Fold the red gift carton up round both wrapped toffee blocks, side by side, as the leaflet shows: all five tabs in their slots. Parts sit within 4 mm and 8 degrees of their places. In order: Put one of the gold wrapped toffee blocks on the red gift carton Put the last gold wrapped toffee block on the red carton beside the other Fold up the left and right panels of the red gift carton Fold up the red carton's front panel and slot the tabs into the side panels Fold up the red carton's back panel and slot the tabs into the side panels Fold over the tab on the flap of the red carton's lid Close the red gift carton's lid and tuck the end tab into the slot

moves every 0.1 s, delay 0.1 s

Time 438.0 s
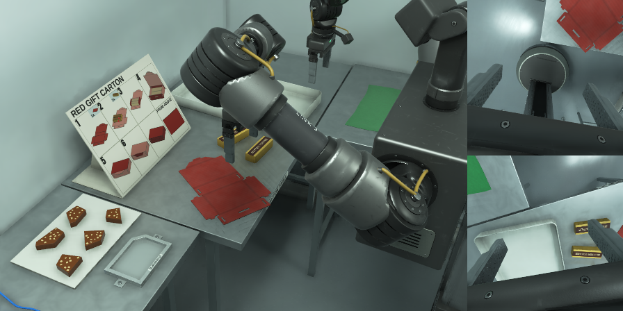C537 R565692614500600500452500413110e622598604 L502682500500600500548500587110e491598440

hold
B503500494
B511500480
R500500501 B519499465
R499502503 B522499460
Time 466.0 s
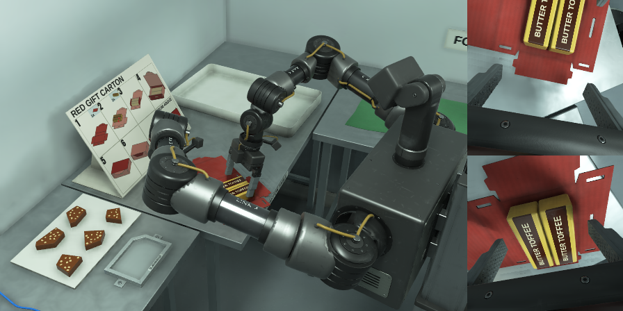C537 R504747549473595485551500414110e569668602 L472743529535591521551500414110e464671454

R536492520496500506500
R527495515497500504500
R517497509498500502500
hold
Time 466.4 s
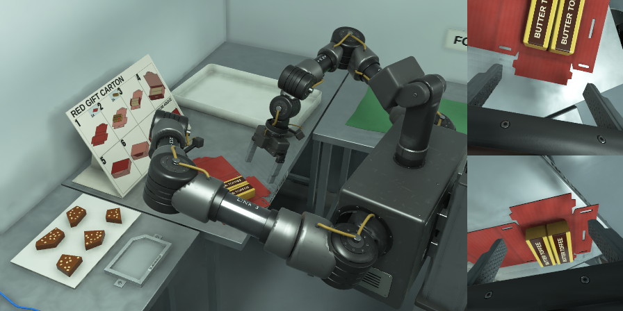C537 R517743556465592480551500414110e586669612 L472743529535591521551500414110e464671454

R501500501
R500500500
hold
R500501500501500499494 L500501500499500502500
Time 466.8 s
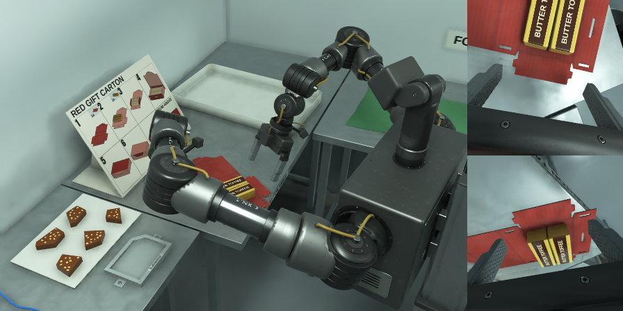C537 R518743557465592480551500414110e586669613 L472743529535591521551500414110e464671454

R500504500502500496500 L500504499498500505500
R501509500504500493500 L499509499496500508500
R501512501507500489500 L498512499493500511500
R501514501508500487500 L497514499492500512500
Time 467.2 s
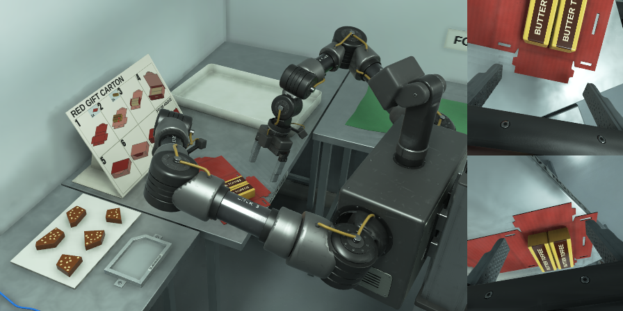C537 R518745557470594482551500414104e582668611 L472745529529594518551500414110e464670456

R502515501508500487500 L497514499492500513500
R502515501508500487500 L498515499492500514500
R502515501508500487500e470493473 L498515498492500514500e514492523
R501515501507500489500e476492475 L498514498494500511500e512491519
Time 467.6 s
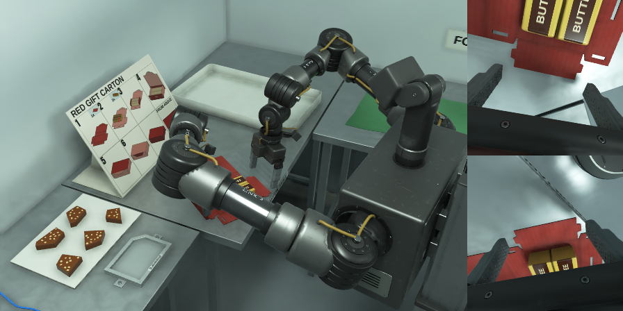C537 R519752558492600495551500414104e567665599 L470752529508600505551500414110e470667467

R501514500504500494500e485496484 L499513499496500506500e509496513
R501511500e493500493 L500512500e504502507
R500508501 L500509500499500501500
R500505500500500500500 L500505500
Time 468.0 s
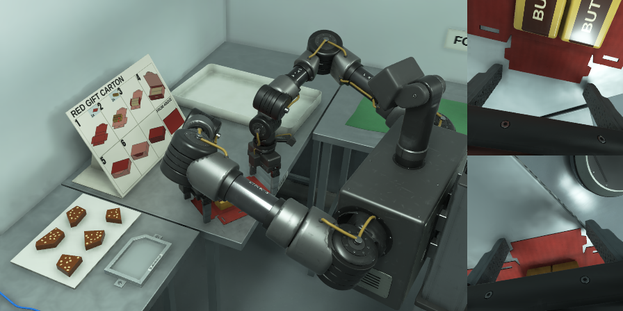C537 R519757558500600500551500414104e563665595 L470757528500600500551500414110e473667470

hold
hold
hold
R500503500500500500489 L500502500500500500483
hold
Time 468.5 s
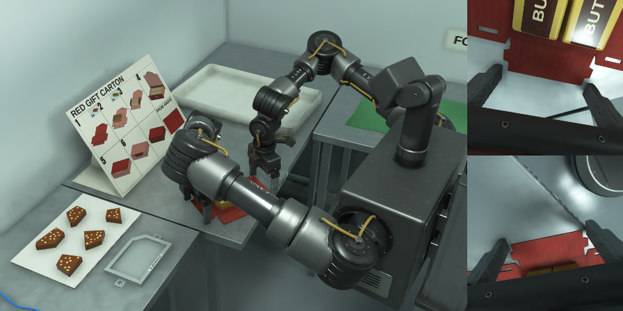C537 R519758558500600500551500414104e562665595 L470758528499600500551500414110e473667471

hold
hold
hold
hold
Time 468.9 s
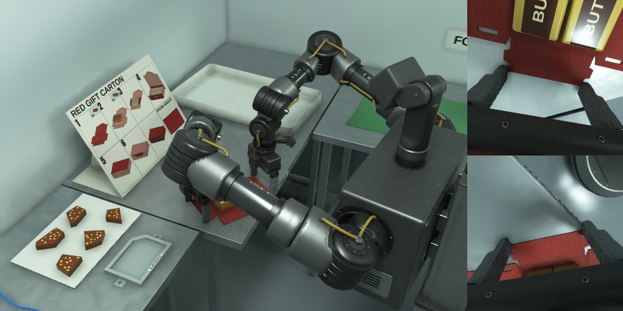C537 R519758558500600500551500414096e562665595 L470758528499600500551500414096e473667471

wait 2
R499501500 L500500501
R499499500 L500498501
R499497500 L501496501
R499495499 L502494501
R498493498 L503493501
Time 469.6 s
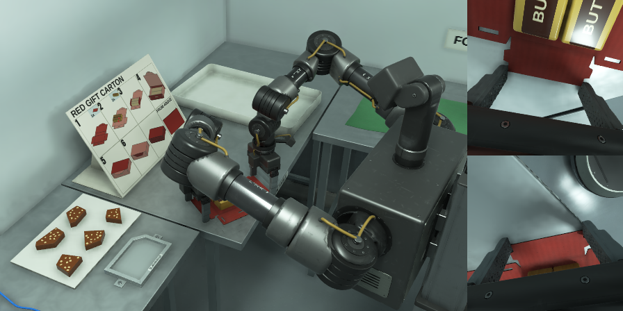C537 R519757558500600500551500414096e562664594 L470757528499600499551500414096e473666471

R497492498 L503493502
R497492497 L503493502
R496492497 L504492502
R495491497 L505491503
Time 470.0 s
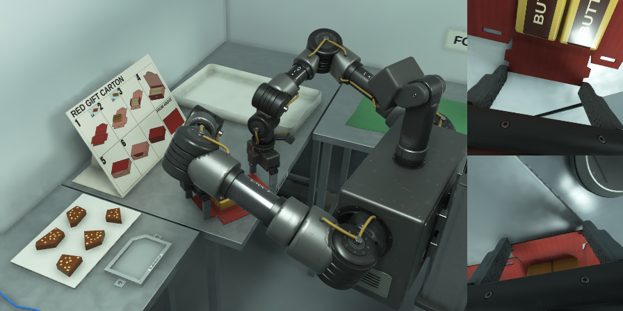C537 R519754557501600501551500414096e562663593 L471754529499600499551500414097e474664471

R494490496 L507490504
R493490495 L508490505
R493491495 L509491505
R492492494 L509492505
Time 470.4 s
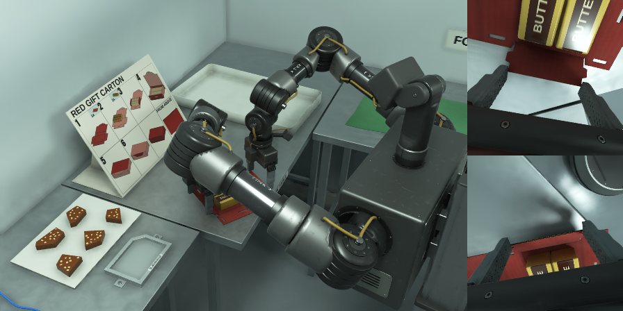C537 R516750556500600500551500414096e561660591 L473750530499600499551500414097e475662472

R490493494 L510493506
R490494493 L510495506
R490496493 L510496506
R491498494 L509498506
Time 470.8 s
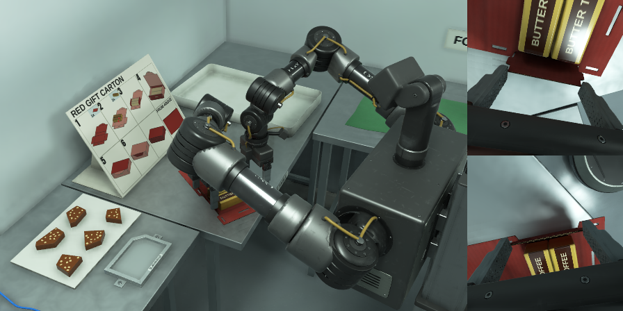C537 R512748554500600500551500414096e559659588 L477748532499600499551500414097e477661474

R492499495 L508499505
hold
R498500499 L502500501
hold
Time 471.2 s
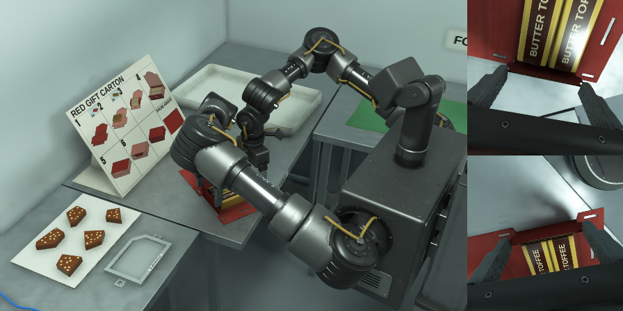C537 R510748552500600500551500414096e558659587 L479748534499600499551500414096e478661475

hold
hold
R500500500500499500514 L500500500501500500514
R500500500500499500508 L500500500501500500508
R500500500500500500500
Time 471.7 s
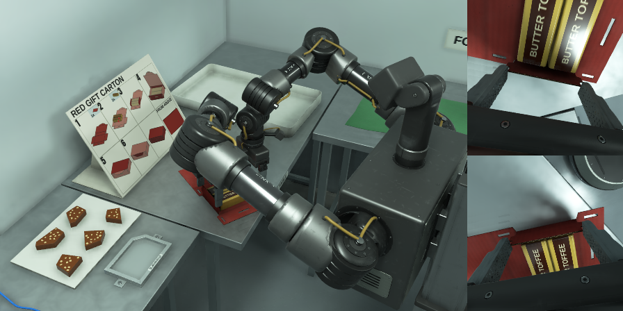C537 R510748552500600500551500414102e558659586 L479748534499600500551500414096e478661475

hold
hold
hold
R502499500499500501460 L499498499500500499500
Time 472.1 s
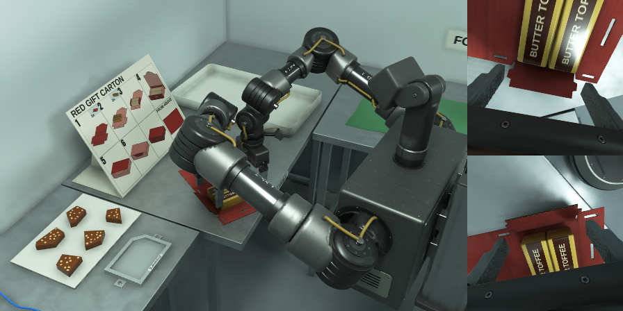C537 R510748552500600500551500414104e558659586 L479748534499600500551501414104e477661474

R507494504498498504460 L495495496502500496500
R512490507499494507460 L492491494504499494486
R511491506504483508460 L494492490507494494500
R507496503510472507463e506485497 L499494487509488495500
